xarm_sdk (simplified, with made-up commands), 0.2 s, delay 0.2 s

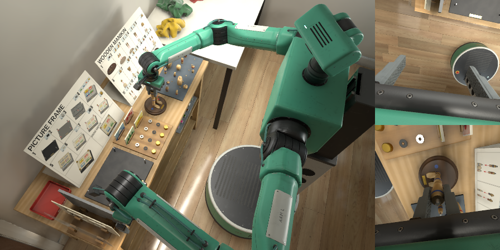R 655 -4 133, 0 0 -100, 100 -5 0, 22. L 436 564 366, 0 0 -100, 0 -100 0, 110. Base. Camera 245 717 1252, 15 -48 -86, -93 -36 4
right.set_servo_cartesian([655.1, -4.5, 132.8, 179.9, -0.2, 87.0])
right.set_gripper_position(170)
left.set_servo_cartesian([436.3, 564.0, 365.6, 179.9, 0.1, 0.0])
left.set_gripper_position(850)
base.move(0.0, 0.0, 0.0)

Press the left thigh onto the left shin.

right.set_servo_cartesian([655.1, -4.4, 139.7, 179.9, -0.2, 87.0])
right.set_gripper_position(248)
left.set_servo_cartesian([436.3, 564.1, 365.4, 179.9, 0.1, 0.0])
base.move(-0.1, 0.2, 0.0)
